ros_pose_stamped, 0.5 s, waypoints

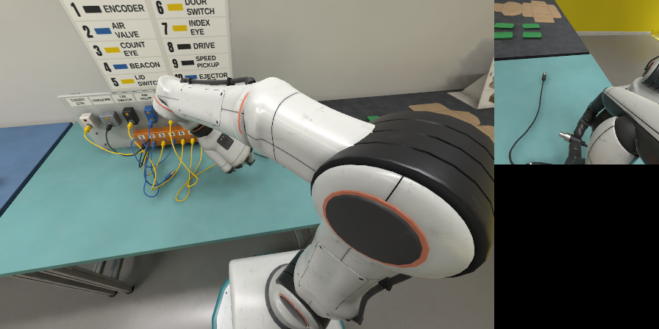R 460 127 945, 42 -3 -91, -57 -78 -24, 0, tips 26 51 154, 26 80 157, 9 64 89, -15 61 79, -31 59 72. Base. Head -8 49. Camera 18 147 1410, 65 -9 -75, -14 -99 0
pose: {position: {x: 0.4604, y: 0.1274, z: 0.9446}, orientation: {x: -0.920, y: 0.325, z: -0.209, w: 0.059}}
gripper: {position: 0.0000}
thumb: {thumb_x: 0.0255, thumb_y: 0.0506, thumb_z: 0.1544}
index: {index_x: 0.0259, index_y: 0.0797, index_z: 0.1565}
middle: {middle_x: 0.0093, middle_y: 0.0640, middle_z: 0.0888}
ring: {ring_x: -0.0147, ring_y: 0.0611, ring_z: 0.0791}
little: {little_x: -0.0313, little_y: 0.0593, little_z: 0.0721}
base: {forward: 0.0000, left: 0.0000, turn_left: 0.000}
head: {pan: -0.135, tilt: 0.849}

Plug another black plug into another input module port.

pose: {position: {x: 0.5520, y: 0.2103, z: 0.8947}, orientation: {x: -0.970, y: 0.068, z: -0.185, w: 0.146}}
thumb: {thumb_x: 0.0264, thumb_y: 0.0597, thumb_z: 0.1503}
index: {index_x: 0.0274, index_y: 0.0712, index_z: 0.1524}
middle: {middle_x: 0.0093, middle_y: 0.0641, middle_z: 0.0888}
ring: {ring_x: -0.0141, ring_y: 0.0617, ring_z: 0.0793}
little: {little_x: -0.0306, little_y: 0.0593, little_z: 0.0723}
base: {forward: 0.0001, left: 0.0000, turn_left: 0.000}
head: {pan: -0.133, tilt: 0.849}
